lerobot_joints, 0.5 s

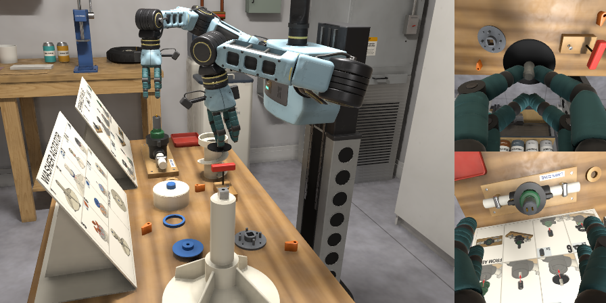R joints 120 29 -107 84 -64 92 152, 503 -120 256, 0 0 -100, 17 99 0, 112, tips 19 -66 131, 19 66 131, -19 66 131, -19 -66 131. L joints 126 72 -111 112 -67 107 -49, 372 319 230, -21 0 -98, 0 -100 0, 6, tips 19 9 130, 19 -13 130, -19 -7 130, -19 4 130. Torso joints 629. Base. Camera 636 1230 568, -26 -89 -37, -96 27 2
{"right_j1.pos": 120.0, "right_j2.pos": 28.8, "right_j3.pos": -106.5, "right_j4.pos": 84.3, "right_j5.pos": -64.1, "right_j6.pos": 91.5, "right_j7.pos": 151.8, "right_grip.pos": 100, "right_thumb_x.pos": 18.6, "right_thumb_y.pos": -65.9, "right_thumb_z.pos": 131.1, "right_index_x.pos": 18.6, "right_index_y.pos": 65.8, "right_index_z.pos": 131.2, "right_middle_x.pos": -18.6, "right_middle_y.pos": 65.8, "right_middle_z.pos": 131.2, "right_ring_x.pos": -18.6, "right_ring_y.pos": -65.8, "right_ring_z.pos": 131.2, "left_j1.pos": 126.2, "left_j2.pos": 71.7, "left_j3.pos": -111.0, "left_j4.pos": 112.1, "left_j5.pos": -67.0, "left_j6.pos": 107.5, "left_j7.pos": -48.7, "left_grip.pos": 5, "left_thumb_x.pos": 18.6, "left_thumb_y.pos": 9.4, "left_thumb_z.pos": 130.4, "left_index_x.pos": 18.6, "left_index_y.pos": -12.6, "left_index_z.pos": 130.3, "left_middle_x.pos": -18.6, "left_middle_y.pos": -6.6, "left_middle_z.pos": 130.2, "left_ring_x.pos": -18.6, "left_ring_y.pos": 3.9, "left_ring_z.pos": 130.1, "t1.pos": 629.5, "forward.pos": 0.0, "left.pos": 0.0, "turn_left.pos": 0.0}

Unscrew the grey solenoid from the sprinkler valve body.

{"right_j1.pos": 117.4, "right_j2.pos": 28.6, "right_j3.pos": -107.3, "right_j4.pos": 84.2, "right_j5.pos": -65.9, "right_j6.pos": 89.5, "right_j7.pos": 147.9, "right_grip.pos": 81, "right_thumb_x.pos": 18.6, "right_thumb_y.pos": -52.5, "right_thumb_z.pos": 131.2, "right_index_x.pos": 18.6, "right_index_y.pos": 52.6, "right_index_z.pos": 131.6, "right_middle_x.pos": -18.6, "right_middle_y.pos": 52.6, "right_middle_z.pos": 131.6, "right_ring_x.pos": -18.6, "right_ring_y.pos": -52.6, "right_ring_z.pos": 131.6, "left_j1.pos": 126.2, "left_j2.pos": 71.7, "left_j3.pos": -111.0, "left_j4.pos": 112.1, "left_j5.pos": -67.0, "left_j6.pos": 107.5, "left_j7.pos": -48.7, "left_grip.pos": 0, "left_thumb_x.pos": 18.6, "left_thumb_y.pos": -3.3, "left_thumb_z.pos": 124.8, "left_index_x.pos": 18.6, "left_index_y.pos": 9.6, "left_index_z.pos": 119.5, "left_middle_x.pos": -18.6, "left_middle_y.pos": 13.4, "left_middle_z.pos": 119.4, "left_ring_x.pos": -18.6, "left_ring_y.pos": -15.6, "left_ring_z.pos": 118.2, "t1.pos": 629.5, "forward.pos": 0.0, "left.pos": 0.1, "turn_left.pos": 0.0}
